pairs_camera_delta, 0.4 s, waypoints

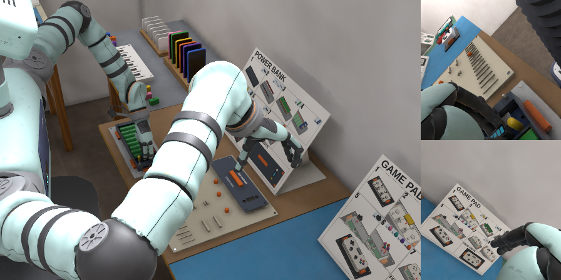R 97 41 861, -2 77 63, 97 -14 20, 81, tips 13 -10 103, 18 89 104, 3 89 105. L -208 47 1572, -2 78 63, -49 -56 67, 9, tips 12 -29 104, 20 -50 105, 6 -51 105. Base. Camera 1064, 2 -77 -63

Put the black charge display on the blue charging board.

R: position x=+0 y=+0 z=+0 | L: position x=+0 y=+0 z=+0 grip=+5 thumb thumb_x=+0 thumb_y=+3 thumb_z=+0 index index_x=+0 index_y=-3 index_z=+0 middle middle_x=+0 middle_y=-3 middle_z=+0 | base forward=+0 left=+0 turn_left=+0.0
